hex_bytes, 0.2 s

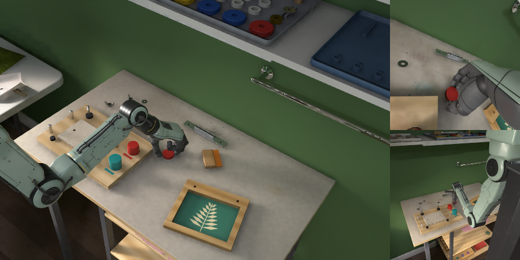R -38 1125 1066, 0 100 0, 92 0 39, 44, tips 19 22 149, 31 85 150, 8 85 150, -13 50 71. Base. Camera 1148, 4 69 72, 100 -5 0

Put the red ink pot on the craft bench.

83076B6EA8008008007AF7FF7C880080085480080084F8008007F783F800800800
